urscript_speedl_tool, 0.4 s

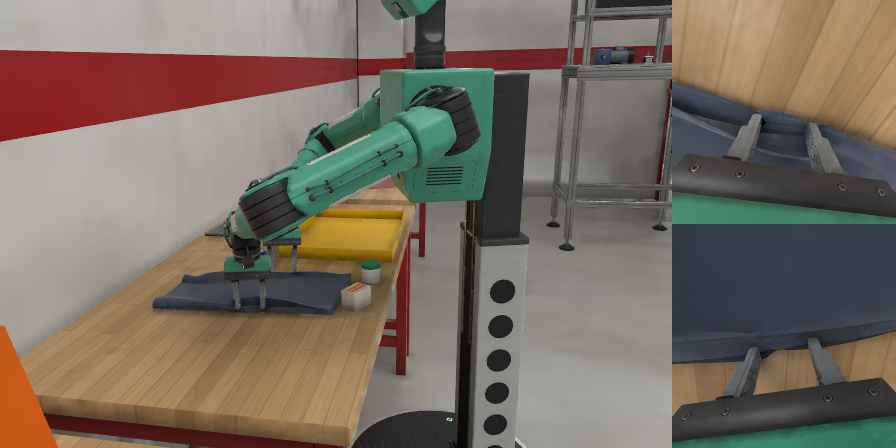R -170 582 1590, 1 98 -17, -100 0 -4, 56. L -232 580 1340, 0 100 0, -100 0 -2, 52. Base. Camera 604, -1 27 96, 100 2 0

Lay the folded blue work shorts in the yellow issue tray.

speedl(in_tool([-0.001, 0.000, 0.005, 0.00, 0.00, 0.00]), a=5) # right
rq_move(126) # right
speedl(in_tool([-0.003, -0.001, 0.006, 0.00, 0.00, 0.00]), a=5) # left
rq_move(135) # left
set_base([0.000, 0.000, 0.000])
